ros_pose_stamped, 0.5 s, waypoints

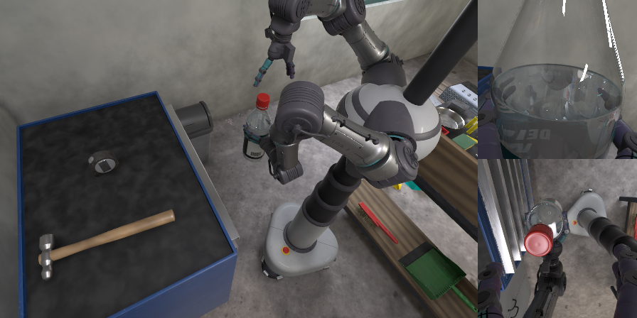R 311 50 271, 0 0 -100, -71 -70 0, 83, tips 0 -50 96, 8 49 97, -8 49 97. L 331 59 104, 68 -73 0, -73 -68 0, 62, tips 0 35 97, 8 -39 99, -8 -37 97. Camera 258 582 637, 13 -58 -80, -95 -30 6
right_pose: {position: {x: 0.3114, y: 0.0502, z: 0.2709}, orientation: {x: -0.923, y: 0.385, z: 0.002, w: 0.000}}
right_gripper: {position: 0.0832}
right_thumb: {thumb_x: 0.0000, thumb_y: -0.0498, thumb_z: 0.0961}
right_index: {index_x: 0.0076, index_y: 0.0490, index_z: 0.0969}
right_middle: {middle_x: -0.0076, middle_y: 0.0490, middle_z: 0.0969}
left_pose: {position: {x: 0.3310, y: 0.0587, z: 0.1041}, orientation: {x: 0.648, y: -0.282, z: 0.648, w: 0.285}}
left_gripper: {position: 0.0619}
left_thumb: {thumb_x: 0.0000, thumb_y: 0.0352, thumb_z: 0.0967}
left_index: {index_x: 0.0076, index_y: -0.0385, index_z: 0.0987}
left_middle: {middle_x: -0.0076, middle_y: -0.0375, middle_z: 0.0973}

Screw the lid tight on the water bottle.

right_pose: {position: {x: 0.3197, y: 0.0598, z: 0.2638}, orientation: {x: -0.948, y: 0.318, z: 0.001, w: 0.001}}
left_pose: {position: {x: 0.3247, y: 0.0537, z: 0.0999}, orientation: {x: 0.646, y: -0.291, z: 0.642, w: 0.292}}
left_gripper: {position: 0.0469}
left_thumb: {thumb_x: 0.0000, thumb_y: -0.0055, thumb_z: 0.0838}
left_index: {index_x: 0.0076, index_y: -0.0115, index_z: 0.0986}
left_middle: {middle_x: -0.0076, middle_y: 0.0005, middle_z: 0.0903}
